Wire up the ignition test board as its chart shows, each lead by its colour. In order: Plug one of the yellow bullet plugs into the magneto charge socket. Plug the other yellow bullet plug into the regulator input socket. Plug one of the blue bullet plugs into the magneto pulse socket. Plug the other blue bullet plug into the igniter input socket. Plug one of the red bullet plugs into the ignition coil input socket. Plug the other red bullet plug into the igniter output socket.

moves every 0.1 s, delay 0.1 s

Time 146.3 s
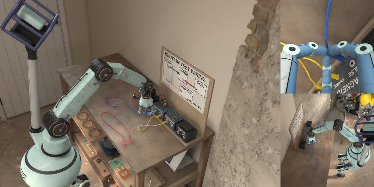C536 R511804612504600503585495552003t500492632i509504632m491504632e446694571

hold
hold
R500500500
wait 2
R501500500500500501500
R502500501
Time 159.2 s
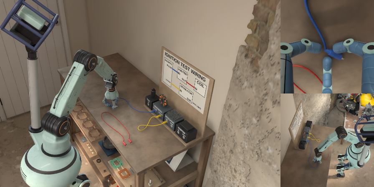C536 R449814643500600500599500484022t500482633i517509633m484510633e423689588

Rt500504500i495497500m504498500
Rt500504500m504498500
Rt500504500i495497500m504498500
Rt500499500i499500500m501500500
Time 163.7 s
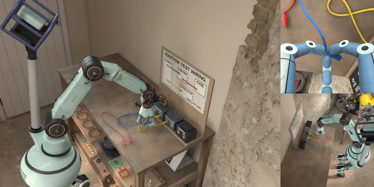C536 R511791569502600501595498531010t500488632i511506633m488506633e439680552

R539512476500487498500
R539514481500487498500
R538515486500488498500
R535514490500490498500
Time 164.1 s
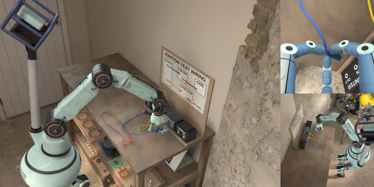C536 R530797559503600502586496551009t500488632i511506633m488506633e453691548

R532514497500493499500
R530514503500495499500
R525513507500496499500
R519511508500497499500
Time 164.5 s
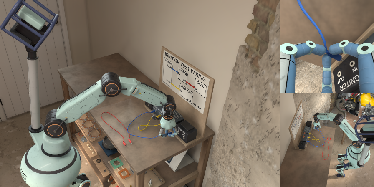C536 R542802559503600503581496558009t500488632i511506633m488506633e461701547

R513507506
R508504503
R504501501
hold
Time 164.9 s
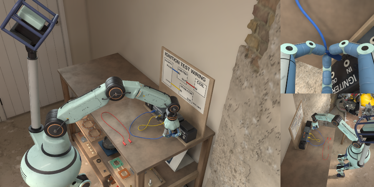C536 R547805561504600503580495560009t500488632i511506633m488506633e466708548

hold
R500500500
hold
R501500500
R502500500
R503501500501500499500
R504501501501501499500
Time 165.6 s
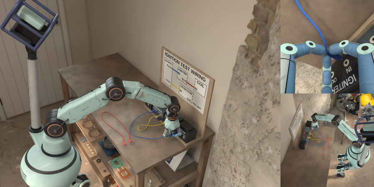C536 R548805561504600503580495560009t500488632i511506633m488506633e466709548

R504500502
R504500502501501499500
R503500501
R502500500500501500500
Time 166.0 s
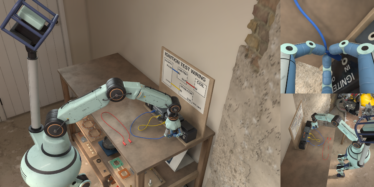C536 R550805562506600504581493559009t500488632i511506633m488506633e466710548

hold
hold
hold
R500501500
R501501500
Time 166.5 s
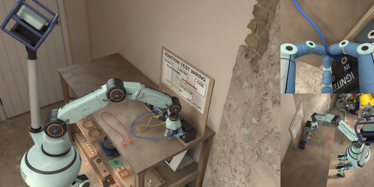C536 R550805562506600504581493558009t500488632i511506633m488506633e467710548

R502501501
R502500501
R501500501
R502500501
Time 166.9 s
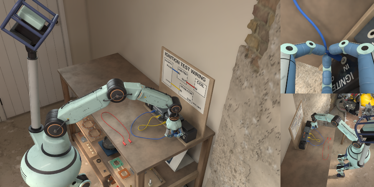C536 R551805562506600504581493558009t500488632i512505633m488506632e467711548

R502500501
R502499501
R502499501
hold
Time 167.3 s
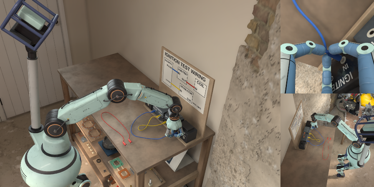C536 R551805563506600504581493558009t500488632i512505633m489505632e467712549

hold
R501499501501501499500t500504497i493498495m506498496
R501499501501501498500t500507496i490496493m510496494
R502499501501501498500t500508495i488495491m511495492
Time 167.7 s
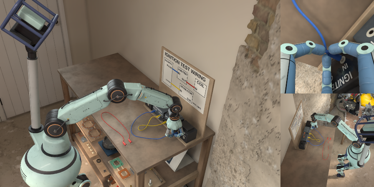C536 R551805563506600505581493558009t500487632i512505633m489505632e467712549

R502499502501501498500
R502499502501501498500m511495492
R502499502502501498500
R503499501502501498500
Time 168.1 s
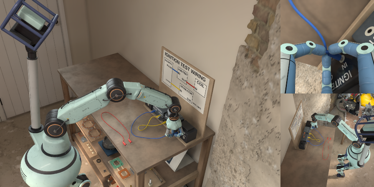C536 R551805563509599506582490556008t500488632i512504633m489505632e466710548

R503498501501501498500
R503498502501501498500
R503498503501501497500
hold
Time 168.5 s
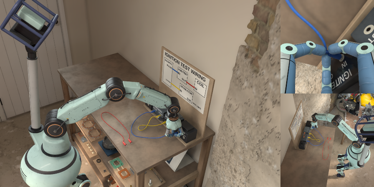C536 R552805563512599508582486555008t500488631i512504633m489504632e465708548

R503499503501500499500
hold
R504499502
R505499502
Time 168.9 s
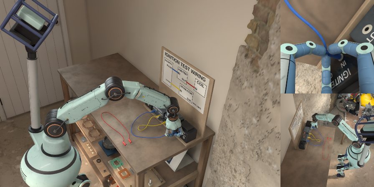C536 R552805563513599508582485555008t500488631i511504633m489504632e465708548

hold
hold
hold
hold
